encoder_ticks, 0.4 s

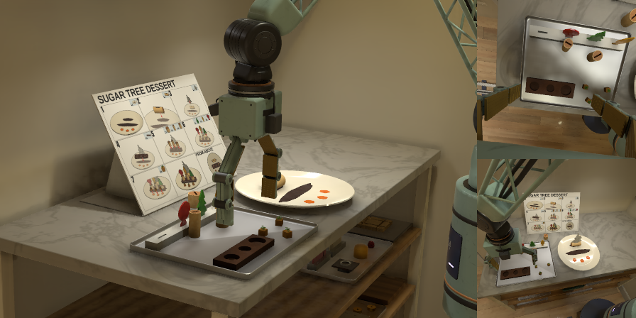R joints -34 34 103 -1 44 59, 647 414 93, -1 -2 -100, -42 -91 2, 176. Torso joints 19. Base. Camera 583 1933 608, 6 -96 -26, -100 -7 4
1660,2430,3225,2042,2552,2723,176,19,0,0,2048

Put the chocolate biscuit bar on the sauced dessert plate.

1651,2470,3233,2050,2490,2725,176,19,0,0,2048
